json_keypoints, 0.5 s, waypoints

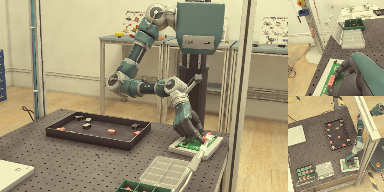R 519 66 779, 23 66 -71, 95 -32 1, 11, tips 15 27 124, 15 62 125, 7 45 63, -10 42 56, -22 42 51. Base. Camera 1631 69 1205, -95 -17 -26, -19 98 3
{"arm": {"points": [491.3, -14.0, 864.5, 504.6, 70.6, 779.1, 533.9, 60.9, 779.6], "thumb": [15.4, 27.3, 123.8], "index": [15.4, 61.8, 125.1], "middle": [7.0, 44.6, 63.0], "ring": [-9.8, 42.0, 56.0], "little": [-22.1, 42.0, 50.6]}, "base": [0.0, 0.0, 0.000]}

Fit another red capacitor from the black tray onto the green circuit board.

{"arm": {"points": [492.3, -12.6, 861.9, 510.8, 70.4, 776.5, 529.8, 64.0, 776.9], "thumb": [20.0, 65.3, 106.4], "index": [23.4, 24.4, 104.9], "middle": [6.9, 44.1, 63.6], "ring": [-9.9, 41.8, 56.3], "little": [-21.6, 41.7, 50.7]}, "base": [0.2, -0.4, 0.000]}
